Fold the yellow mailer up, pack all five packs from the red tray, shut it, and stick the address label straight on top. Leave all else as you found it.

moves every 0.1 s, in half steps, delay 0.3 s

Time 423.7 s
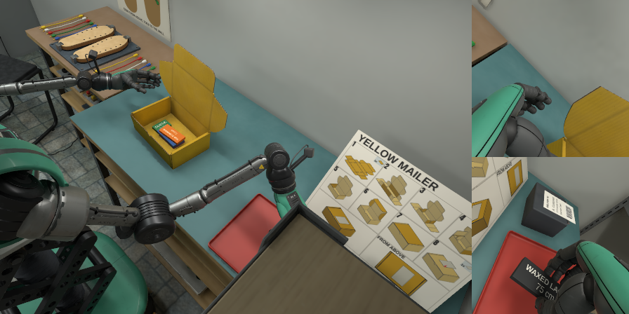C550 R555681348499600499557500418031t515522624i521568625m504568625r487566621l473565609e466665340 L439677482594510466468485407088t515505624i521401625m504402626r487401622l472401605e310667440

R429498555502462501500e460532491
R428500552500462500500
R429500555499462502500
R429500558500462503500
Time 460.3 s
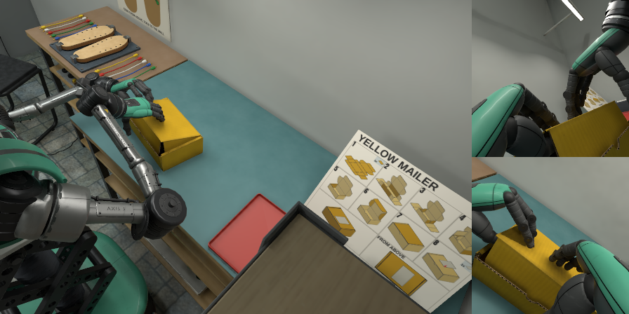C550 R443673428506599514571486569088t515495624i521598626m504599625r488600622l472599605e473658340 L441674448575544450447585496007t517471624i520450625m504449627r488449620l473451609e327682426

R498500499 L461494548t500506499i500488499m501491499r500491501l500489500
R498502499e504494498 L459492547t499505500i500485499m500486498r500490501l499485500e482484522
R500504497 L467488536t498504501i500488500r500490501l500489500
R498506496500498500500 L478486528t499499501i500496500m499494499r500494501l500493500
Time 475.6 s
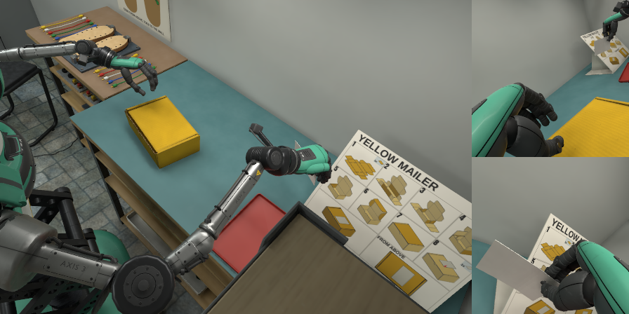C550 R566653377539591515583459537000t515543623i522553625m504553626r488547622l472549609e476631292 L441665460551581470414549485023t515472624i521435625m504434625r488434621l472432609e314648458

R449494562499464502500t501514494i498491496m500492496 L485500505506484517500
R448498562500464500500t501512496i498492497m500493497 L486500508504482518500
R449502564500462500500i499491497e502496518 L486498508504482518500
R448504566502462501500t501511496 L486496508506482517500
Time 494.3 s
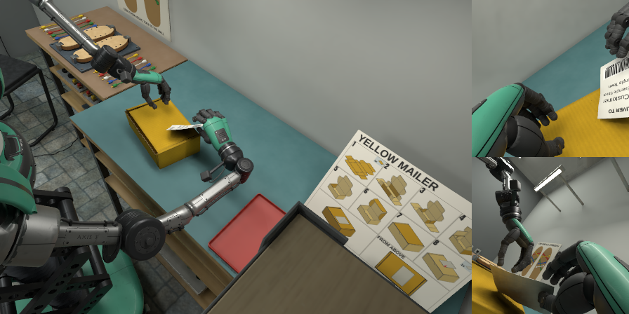C550 R487669427449546572474411539017t515530624i521562625m504562625r488563622l472565609e462659328 L451672453520598492419512442024t515473624i521434626m504434625r488434622l473431610e353583466

Lt500501500i500498500m500499500e497496497
Lt500503501
hold
hold
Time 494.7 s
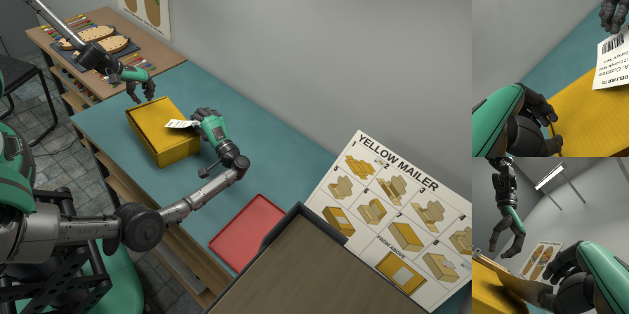C550 R485671431449546572474411539017t515530625i521562625m504562625r488563622l472565609e461658332 L438671455506600503419507441017t515469623i521438625m504436625r488434622l473431610e348578463

R500498500t500501499
R496490499 L518502502496500494500t500506500i500494500m500494500r500494500l500494500
R491474495 L552508504487502484500t500512500i500489500m500488500r500490500l500489500
R489468490t499499500 L576512507482504479500t500516500i500484500m500485500r500489500l500486500
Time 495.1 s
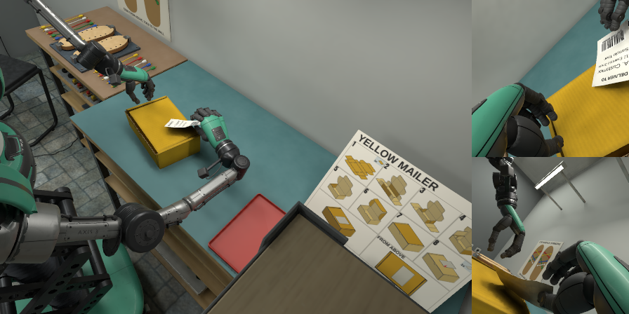C550 R485672431449547572474412539017t515530625i521562625m504562625r488563622l472565609e461659331 L438672456505600503419506441022t515472624i521434625m504434625r488434622l473431610e348578463

R489476490 L585512508479504475500t500516500i500485500m500485500r500487500l500487500
R489486490 L583512505480504473500i500490500r500488500
R489490490 L581514504480504473500
R487492489 L583514507480502473500l500498499
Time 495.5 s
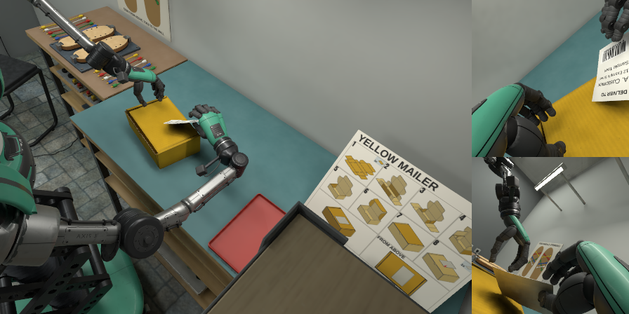C550 R484667430449547572474412539016t515531624i521562625m504562625r488563622l472565609e461660328 L448673456514599495419508442044t515482624i521424625m504423625r488425622l473421610e352582465

R487492489 L581514511478502473500
R491496490 L562512510482502479500
Rt501500500 L530504507
L506498500
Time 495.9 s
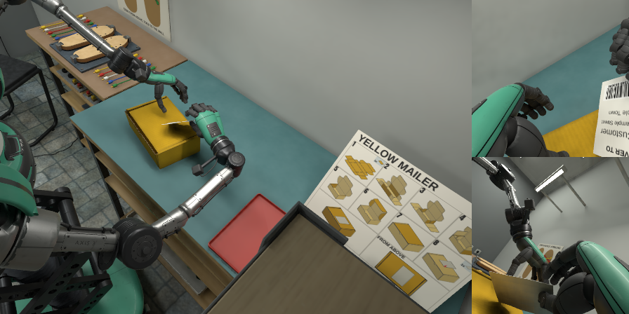C550 R481665428450547572474412539017t514530624i521562625m504562625r488563622l472565609e461663323 L467676456531593480419514442064t515493624i521414625m504414625r488413622l473413610e360592469

hold
Rt500500501 L498500499501500498500
hold
hold
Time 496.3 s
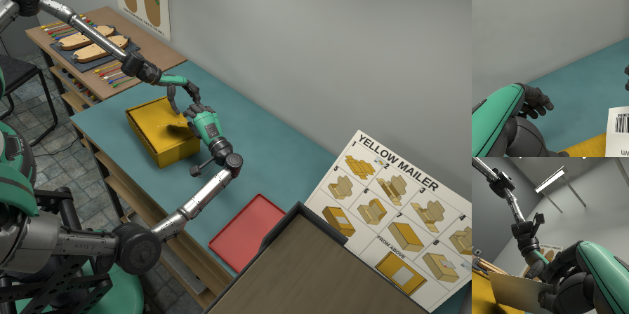C550 R480664427449547572474412539017t515530624i521562625m504562625r488563622l472565609e460664321 L475677457538588472420516442064t515493624i521414625m504414625r488413622l473411609e364599470

hold
hold
Rt500502499i500495500m500495500r500494500l500495500
hold
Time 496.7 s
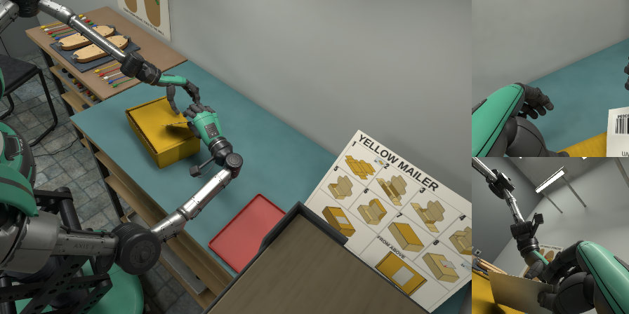C550 R480664427449547573474412539017t515530625i521562625m504562625r488563622l472565609e460664322 L475677457539588472420517442064t515493624i521414625m504414625r488413622l473411609e363600471

Ri500495500m500495500r500494500l500494500
Ri500495500m500495500r500494500l500494500
Ri500495500m500495500r500494500l500494500
Rt500499500i500494500m500495500l501495500
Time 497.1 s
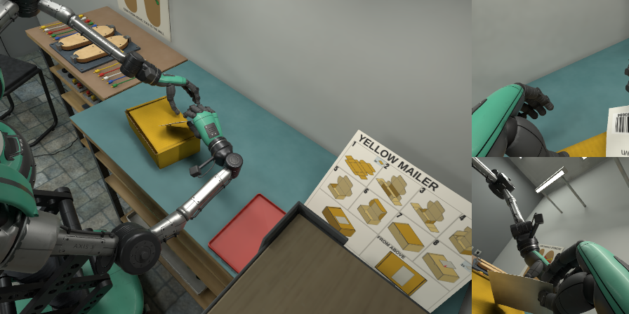C550 R480664427449547573474412539011t515532624i521558625m504558626r488558622l472560609e460664322 L475677457539588472420517442064t515493624i521414625m504414625r488413622l473411609e363600471

Rt500502499i500499499m500500499r500496499l501496500
hold
Rt500504500i500500499m500500499r500497500l500497500
Rm500499500
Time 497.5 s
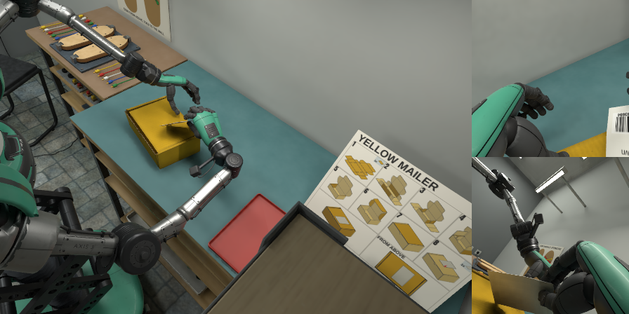C550 R480664427449547572474412539005t515532624i521552626m504552626r487551622l472554609e460664322 L475677457539588472420517442064t515493624i521414625m504414625r488413622l473411609e363600471

Rr500498500l500498500
hold
Rt500501500
Ri500499500
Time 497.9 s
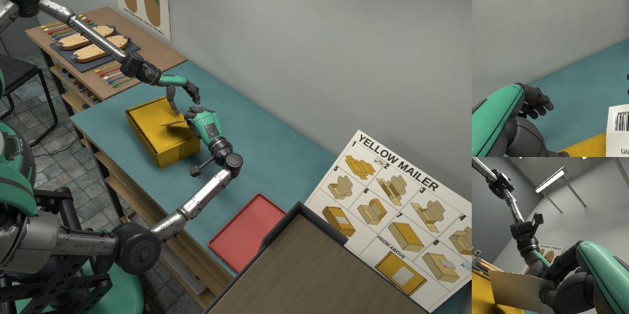C550 R480664427449547572474412539002t515536624i521552625m504553625r487548622l472550609e460664322 L475677457539588472420517442064t515493624i521414625m504414625r488413622l473411609e363600471

Rm500499500
Rl500499500
Rt500501500
Ri500499500
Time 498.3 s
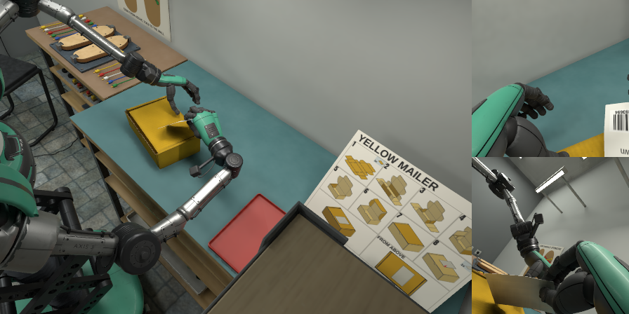C550 R480664427449547572474412539000t515537624i521551625m504552625r487548622l472550609e460664322 L475677457539588472420517442064t515493624i521414625m504414625r488413622l473411609e363600471

R500494500
R501488498m500499500
R501482498t500502499
R498482499i500499500e507492492
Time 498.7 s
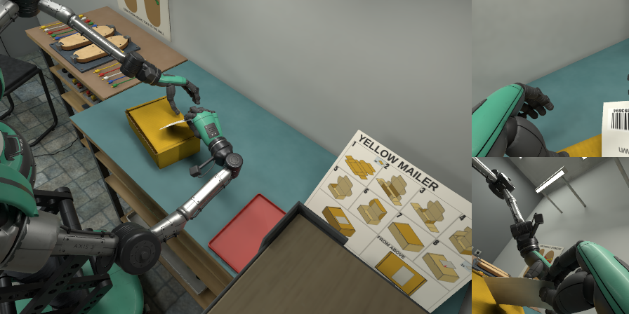C550 R480664427449547572474412539000t515537624i521551625m504552625r487548622l472549609e460664322 L475677457539588472420517442064t515493624i521414625m504414625r488413622l473411609e363600471

R497486501
Rt500501500
hold
hold
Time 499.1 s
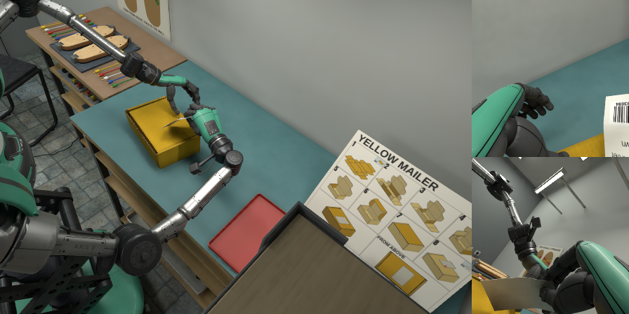C550 R480661427449547572474412539000t515537624i521551625m504551625r487548622l472549609e461663321 L475677457539588472420517442064t515493624i521414625m504414625r488413622l473411609e363600471

R503484497t500506498i499496498m500498499 L467484509503488510500t500505500i500494500m500494500r500495500l501498500
R504472495t501513495i499493497m500496498 L436472517506476519500t500511500i500489500m500489500r500489500l500491497
R502470494t502520492i499490495m500494497 L420470520509472522500t500513500i500489501m500486500r500487500l499489495
R501480496 L417480518508472524500
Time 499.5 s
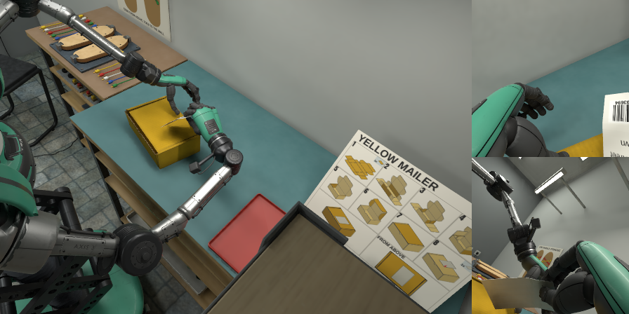C550 R480660427449547572474412539000t515537624i521551625m504551625r487548622l472549609e461663320 L474677457538588473421517441065t515493624i521414625m504414625r488413622l473411609e363600471

R503488499t502518493 L418490515507470526500i500496500
Ri499489496 L422500510507470526500t500501500e480464486
Rt502516494 L422502503507472526500
L420500496507472526500
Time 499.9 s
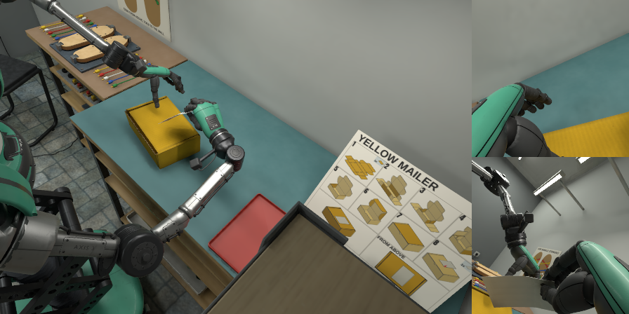C550 R481655426449547572474412539000t515540623i521550625m504551625r487548622l472549609e462661320 L457672462529595485433509427092t515507624i521401626m504399625r488399622l473402606e354590469

L418506485507472526500
L420518473507472526500
L434534471507478522500
L452548474505484517500
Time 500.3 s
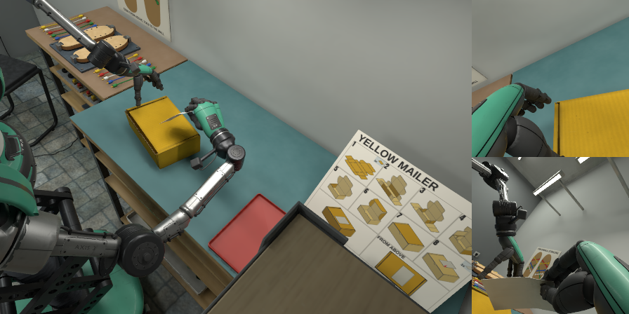C550 R481655426449547572474412539000t515540623i521550625m504550625r487548622l472549609e463662320 L442673463515599494447503415093t515507624i521399626m504399625r488399622l473402606e350584467

L472560483e531534514
L489560494e523544519
L496540501e516528510
R498500499 Le508508501
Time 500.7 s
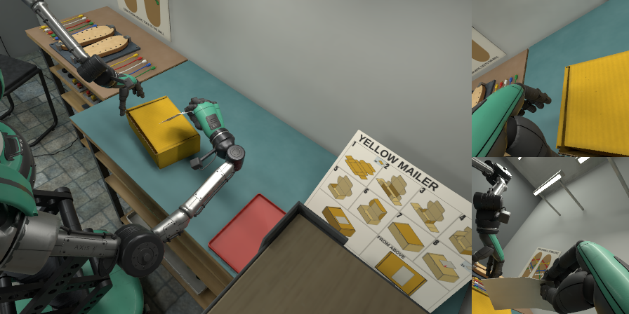C550 R481655426449547573474412539000t515540623i521550625m504550625r487548622l472549609e463662320 L427681457501600500462500407093t515507624i521399626m504399625r488399622l473402606e354582465

hold
hold
L511500506
L522500516500502500500
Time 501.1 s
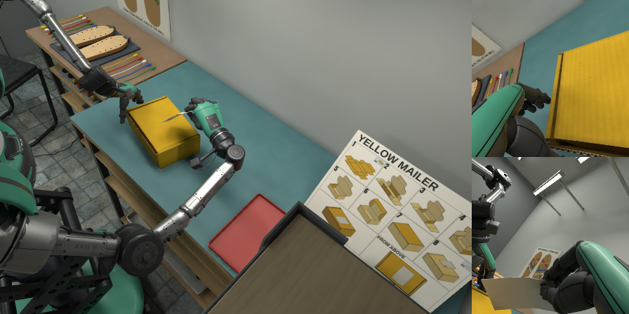C550 R481655426449547572474412539000t515540623i521550625m504550625r487548622l472549609e463662320 L426688457500600500462500407093t515507624i521399626m504399625r488399622l473402606e357588468

L528500527500510500500
L530500534500516500500
L533500538500520500500
L536500536501520498500t501499500
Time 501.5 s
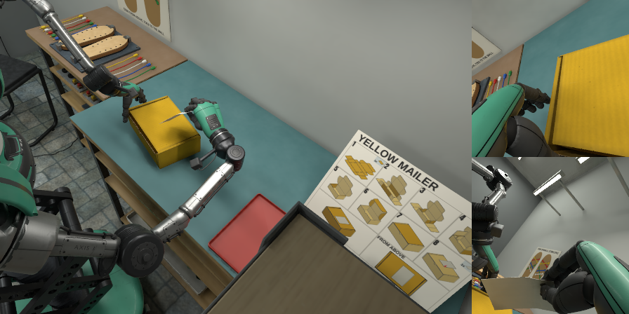C550 R481655426449547572474412539000t515540623i521550625m504550625r487548622l472549609e463662320 L429688459500600500461500408093t515508624i521399626m504399625r488399622l473402606e359588468

L536500535501520498500
L537498533500520500500
L536498528500520500500
L538498525501520498500
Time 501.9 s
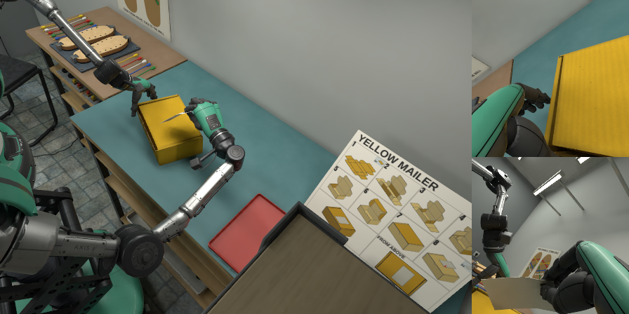C550 R481655426449547573474412539000t515540623i521550625m504550625r487548622l472549609e463662320 L436688467500600500448500415094t515508624i521399626m504399625r488399622l472402606e358589468

L541498521501520498500
Ri499488494 L543498518501520498500
L541500517500520500500t501498501
L537500516500518500500
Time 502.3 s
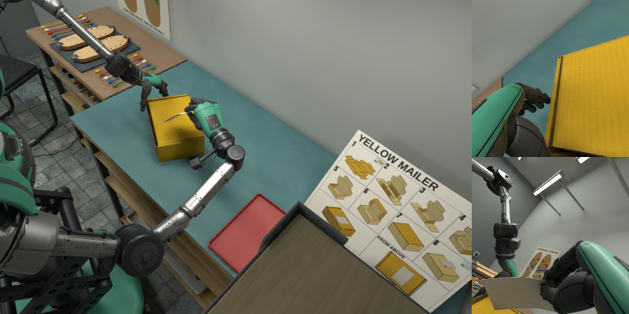C550 R481655426449547572474412539000t515540623i521550625m504550625r487548622l472549609e463662320 L445688473500600500435500424094t515508624i521399626m504399625r488399622l472402606e360589468

L534498512501516498500
L530500511501514498500e512514502
L529500508500512500500e509520505
L525502507500510500500e509516503
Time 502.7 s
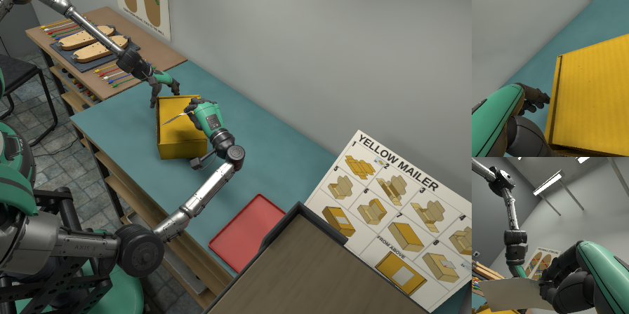C550 R481655426449547572474412539000t516539624i524548624m504551625r487548622l472549609e463662320 L453688476500600500425499434093t515507625i521399626m504399625r488399622l472402606e365590467

L516500504501506498500
Lt500501500
L502498501
L500498500500500500500
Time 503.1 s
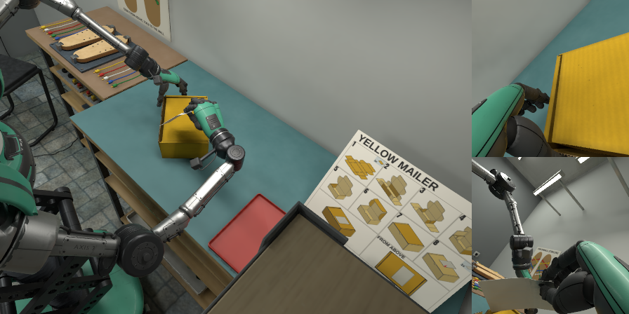C550 R481655426449547572474412539000t516539624i524548624m504551625r487548622l472549609e463661320 L459689478499600500419499441092t515507625i521399626m504399625r488399622l472402605e368593467

hold
L500500500
Rm501493496
hold
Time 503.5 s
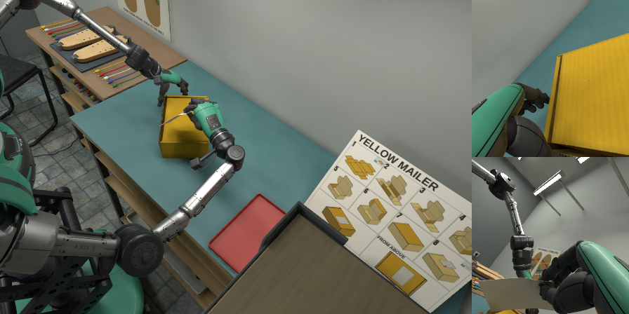C550 R481655426449547572474412539000t516539624i524548624m504551625r487548622l472549609e463661320 L459688478500600500419500441093t515508624i521399626m504399625r488399622l472402605e368593467

L481488506t500495500i500505500m500506500r500505500l500506503
L451470518t500489500i500510500m500512500r500510500l500511504
L425460519t500489499i500510499m500512500r500511500l500512503
L414460509t500490499i500509499m500512500r500511500l500512501
Rt502517493i496488494 L413462500t500489500i500511500m500512500r500511500l499507499
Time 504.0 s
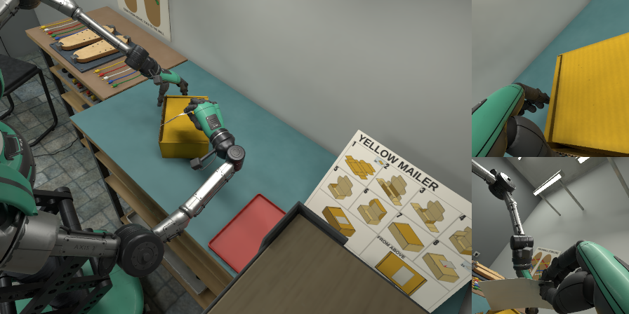C550 R481655426449547572474412539000t516539624i524548624m505551625r487548622l472549609e463661320 L458688479500600500419500441091t515506625i521401626m504400625r488400622l472403606e367592467

L413460498t500487500i500513500m500512500r500511500
L417462499t500488500i500512500m500512500r500512500l500506499
Ri493488494 L421464501t500490500i500511500m500507500r500511500l500504500
L430470500t500492500i500505500m500505500r500505500l500505500
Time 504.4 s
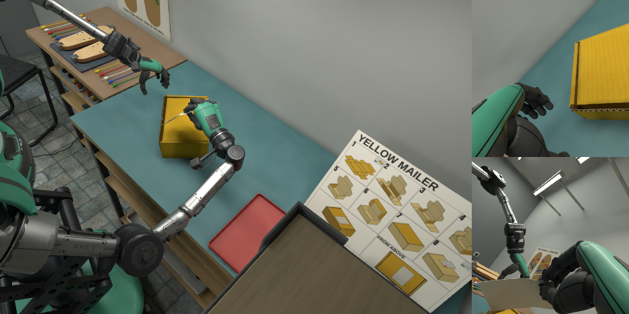C550 R481655426449547572474412539000t516539624i524548624m505551625r487548622l472549609e462661320 L443680481501600500419501441065t515494624i521413625m504414625r488413622l473419611e346590469

L458482498t500498500i500504500m500503500r500504500
Lt500497500
Rt504518493i495488494 Lt500497500i500504500
Lt500499500i500501500
